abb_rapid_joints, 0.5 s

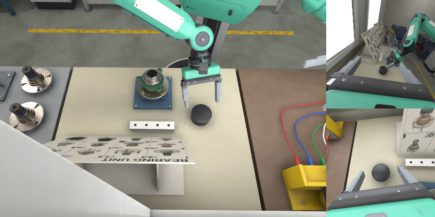R joints 112 13 -116 118 -120 52 90, 524 73 109, 48 32 -81, 50 -86 -4, 95. L joints 14 66 12 118 -55 62 -36, 502 320 306, 40 -89 -24, -91 -41 3, 110. Torso joints 606. Camera 891 64 717, -43 -15 -89, -34 94 0
T_ROB_R: MoveAbsJ [112.5,13.4,-116.2,117.7,-119.5,52.3,89.8], vmax, fine, tool0;
T_ROB_R: g_MoveTo 95.4;
T_ROB_L: MoveAbsJ [14.0,65.9,11.9,118.1,-54.7,61.6,-36.3], vmax, fine, tool0;
T_ROB_L: g_MoveTo 110.0;
Set_torso [606.1];

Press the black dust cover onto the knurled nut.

T_ROB_R: MoveAbsJ [109.9,12.9,-117.4,117.6,-127.5,50.2,88.2], vmax, fine, tool0;
